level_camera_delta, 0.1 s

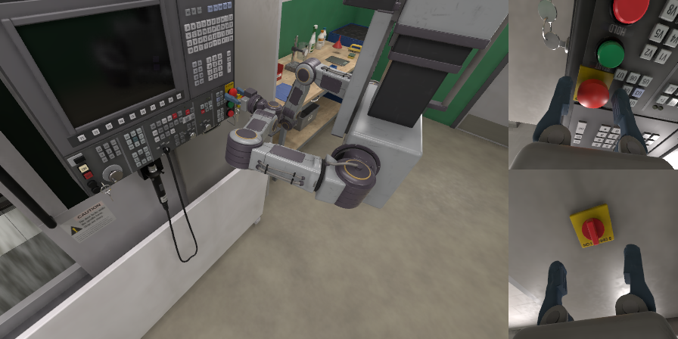R 73 653 1082, -77 0 64, -64 -2 -77, 72. L -49 441 820, -77 0 64, -64 0 -77, 49. Base. Camera 1852, 4 71 70, 100 -6 0

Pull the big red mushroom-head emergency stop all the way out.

R500500500500500500500 L500500500500500500460 B500500500
